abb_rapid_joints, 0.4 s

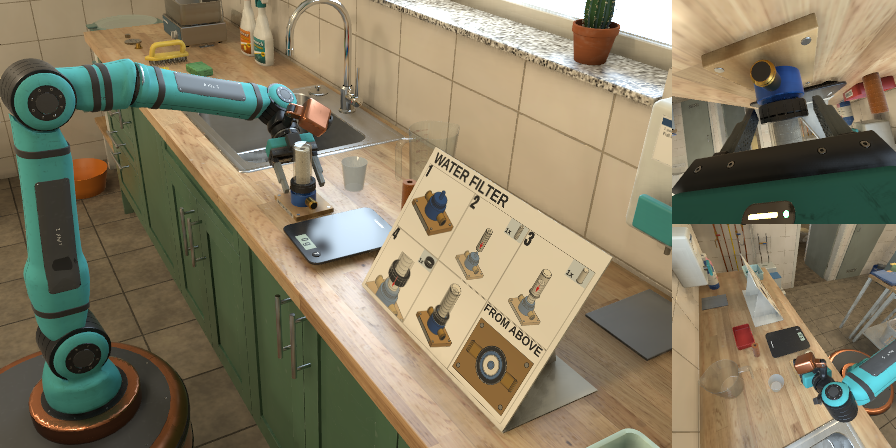R joints -4 0 109 -53 89 113, 607 -141 58, -13 -81 -57, 99 -16 0, 76. Base. Camera -83 -1381 771, 46 73 -50, 85 -53 0
MoveAbsJ [-3.9,-0.5,109.5,-53.0,89.2,113.3], vmax, fine, tool0;
g_MoveTo 76.4;
Set_base [0.0,0.0,0.0];

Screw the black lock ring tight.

MoveAbsJ [-4.2,-2.9,111.9,-55.4,83.0,108.7], vmax, fine, tool0;
Set_base [0.0,-0.2,0.0];
